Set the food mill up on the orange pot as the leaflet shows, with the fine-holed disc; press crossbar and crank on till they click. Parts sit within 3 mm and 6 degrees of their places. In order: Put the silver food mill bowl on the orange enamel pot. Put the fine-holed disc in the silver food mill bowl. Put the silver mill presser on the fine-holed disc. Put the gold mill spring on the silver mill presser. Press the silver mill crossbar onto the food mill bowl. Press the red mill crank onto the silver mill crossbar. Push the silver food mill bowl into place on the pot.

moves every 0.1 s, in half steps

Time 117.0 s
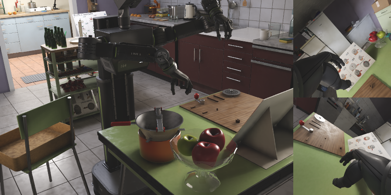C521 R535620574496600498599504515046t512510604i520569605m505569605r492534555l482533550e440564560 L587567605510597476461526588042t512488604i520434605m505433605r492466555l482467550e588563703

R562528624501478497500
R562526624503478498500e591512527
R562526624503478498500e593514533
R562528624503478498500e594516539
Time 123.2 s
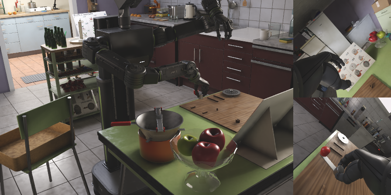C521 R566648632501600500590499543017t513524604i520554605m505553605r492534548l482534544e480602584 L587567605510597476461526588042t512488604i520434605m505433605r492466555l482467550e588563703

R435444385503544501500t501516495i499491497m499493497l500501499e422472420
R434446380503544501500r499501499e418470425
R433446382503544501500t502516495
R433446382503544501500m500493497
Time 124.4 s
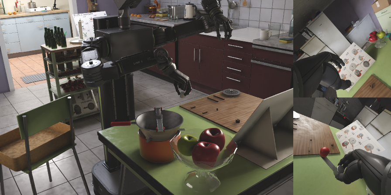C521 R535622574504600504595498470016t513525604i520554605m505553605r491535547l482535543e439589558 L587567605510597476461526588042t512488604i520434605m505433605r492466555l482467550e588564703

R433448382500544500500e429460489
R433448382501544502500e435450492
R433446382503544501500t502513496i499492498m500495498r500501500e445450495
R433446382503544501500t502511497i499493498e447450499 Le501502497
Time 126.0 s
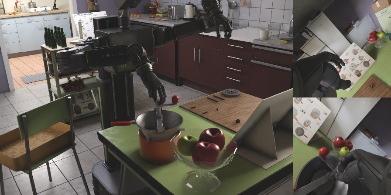C521 R507610522507600503556499417016t513524604i520554605m506553605r491536547l482535543e417575558 L587567605510597476461526588042t512488604i520434605m505433605r492466555l482467550e588564703

hold
hold
R499500503
R499500503501500497500
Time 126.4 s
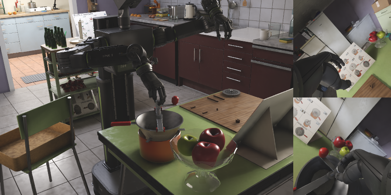C521 R507610522507600503556499417016t513524604i520554605m505553605r491536547l482535543e417575558 L587567605510597476461526588042t512488604i520434605m505433605r492466555l482467550e588564703

R497502502501500487500
R494506502503500479500
R492510503503500479500
R494512502
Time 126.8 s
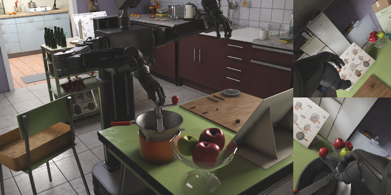C521 R507611522516599505555495417016t513524604i520554605m505553605r491536547l482535543e414577558 L587567605510597476461526588042t512488604i520434605m505433605r492466555l482467550e588564703

R497512502
R499512503
R499512503
R499512503
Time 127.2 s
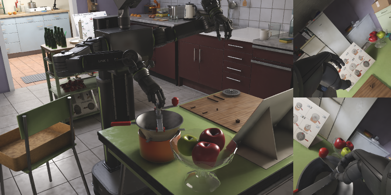C521 R507614522518598505555494417016t513524604i520554605m505553605r491536547l482535543e412579558 L587567605510597476461526588042t512488604i520434605m505433605r492466555l482467550e588564703

R498512501
R498512501
R498512501
R498512501
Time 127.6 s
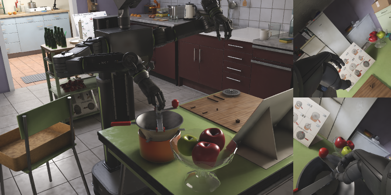C521 R507616522518598505555494417016t513524604i520554605m505553605r491536547l482535543e412580558 L587567605510597476461526588042t512488604i520434605m505433605r492466555l482467550e588564703

R498512501
R499512503
R499512503t502510498i498492498
R499512503
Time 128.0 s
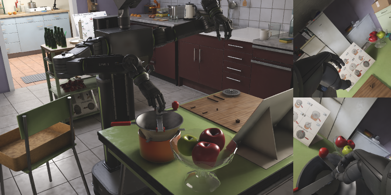C521 R507618522518598505555494417016t513524604i520554605m505553604r491536547l482535543e412581558 L587567605510597476461526588042t512488604i520434605m505433605r492466555l482467550e588564703

hold
Rt502512496i499492497m500495499
R498498501t503514495i499490496m500494498
Rt503516495m499493498
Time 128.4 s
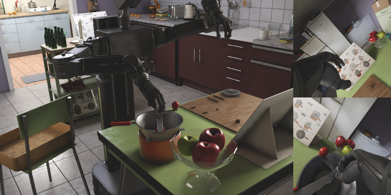C521 R507618522518598505555494417016t513525604i520554605m506553605r491536547l482535543e412581558 L587567605510597476461526588042t512488604i520434605m505433605r492466555l482467550e588564703

Rt502515495
hold
Ri498490497m500494498
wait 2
Rt501507498i499495498m500497499
Rt500499500i501500500m499500500
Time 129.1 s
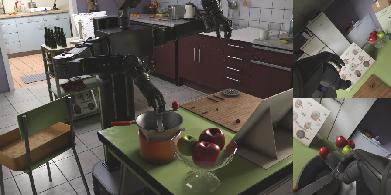C521 R507618522518598505555494417016t513524604i520554605m505552605r491536547l482535543e412581558 L587567605510597476461526588042t512488604i520434605m505433605r492466555l482467550e588564703

R499496503t500499500i500501500m500501500
Rt500499500i500502500m500502500
Rt500498500i500502500m500503500
Rt500497500i500503500m500504500
Rt500491500i500509500m500511500r500499503l500498502
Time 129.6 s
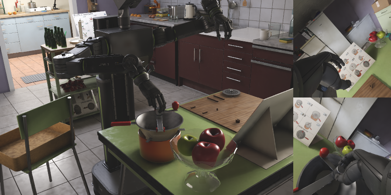C521 R507618522518598505555494417024t513521604i520558605m504557605r491536547l482535543e412581558 L587567605510597476461526588042t512488604i520434605m505433605r492466555l482467550e588564703

R497498502t500486500i500513500m501514500l500498504
Rm501512500r500498506l500499503
Rl500501504
R498498501r500500503l501500504
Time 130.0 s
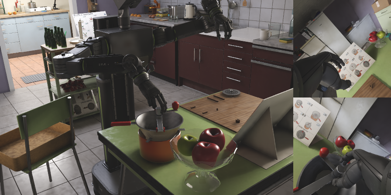C521 R507617523518598505555494417049t513508604i520570605m505570605r492534553l482534547e412581558 L587567605510597476461526588042t512488604i520434605m505433605r492466555l482467550e588564703

Rr500500502
R498494501r500500502
R498474501
R498450501
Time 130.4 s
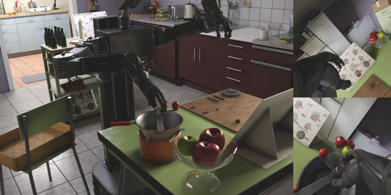C521 R507616522518598505555494417050t513508604i520570605m505570605r492534555l482533550e412580558 L587567605510597476461526588042t512488604i520434605m505433605r492466555l482467550e588564703

R498420501
R497398507
R488388518
R475390535e485450507
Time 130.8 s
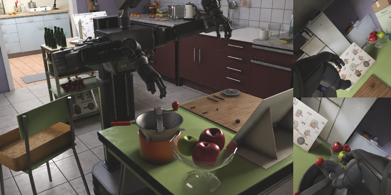C521 R506600524518598505555494417050t513508604i520570605m505570605r492534555l482533550e413575558 L587567605510597476461526588042t512488604i520434605m505433605r492466555l482467550e588564703

R457406559e462440515
R443426578e441436524
R435448587e435446528
R437464586e434456531
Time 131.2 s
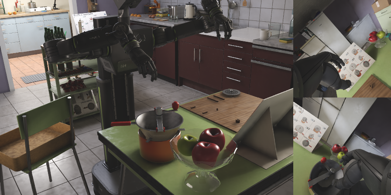C521 R498588536518598504555493417050t513508604i520570605m505570605r492534555l482533550e405565561 L587567605510597476461526588042t512488604i520434605m505433605r492466555l482467550e588564703

R445474574e445464529
R459482558e456472524
R473490536
R487496520
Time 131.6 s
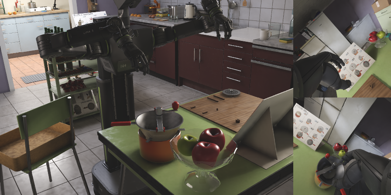C521 R491585544518598504555494417050t513508604i520570605m505570605r492534555l482533550e396561566 L587567605510597476461526588042t512488604i520434605m505433605r492466555l482467550e588564703

R494498509
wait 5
R499500503
hold
hold
hold
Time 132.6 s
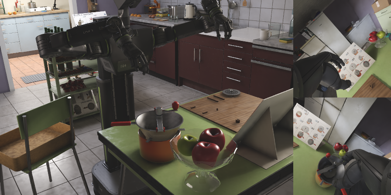C521 R491585545518598505555494417050t513508604i520570605m505570605r492534555l482533550e396560566 L587567605510597476461526588042t512488604i520434605m505433605r492466555l482467550e588564703

L483514492496508500500t500497500i500503500m500503500
L467532479491516501500t500491500i500509500m500509500
L447554463486526500500t500488500i500512500m500512500
L432570451481532500500t500489500i500511500m500512500
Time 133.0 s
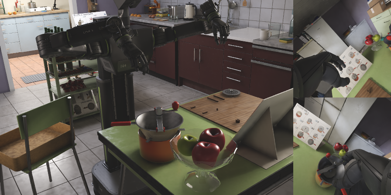C521 R491585545518598505555494417050t513508604i520570605m505570605r492534555l482533550e396560566 L581573601508595471469530590024t512479604i520443605m505443605r492466555l482467550e589566703

L421582444477538501500t500490500i500507500m500505500
L413590440475542502500t500497500i500504500m500505500
L409594437473544503500t500497500i500504500
L408594436473544503500t500496499i499502500m500503499e508542464
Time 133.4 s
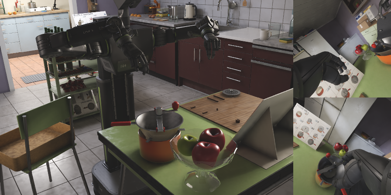C521 R491585545518598505555494417050t513508604i520570605m505570605r492534555l482533550e396560566 L568587590499590457490542590011t513473605i520449605m505449605r492466555l482467550e590572700

L408596436473546503500t502483494i498508497m499508496r500500498l501500498e507544455
L408594436473546503500t500497499i499501499m500502499r500500501l501500500
L408596436473546503500t501489496i499506498m500506498r500500499l500500499
L410596435473544503500t499508503i501497502m500497502r500500501l500500501
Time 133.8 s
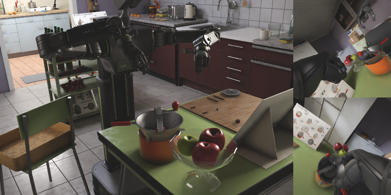C521 R491585545518598505555494417050t513508604i520570605m505570605r492534555l482533550e396560566 L553603579485584447511555583000t513463602i519454604m505454603r492466555l482467549e591580692

L410596435473544503500t500499500i500500501m500501500
L410596435473544503500t499508503i501497502m500496502
L412592433475542502500
L416586433477538501500i501498500
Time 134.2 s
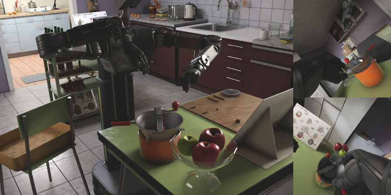C521 R491585545518598505555494417050t513508604i520570605m505570605r492534555l482533550e396560566 L538618567471575441529566570007t512470604i520451606m505451605r492466555l482467550e589590678

L426572434481528500500
L438558433486520500500
L447544437
L455534438
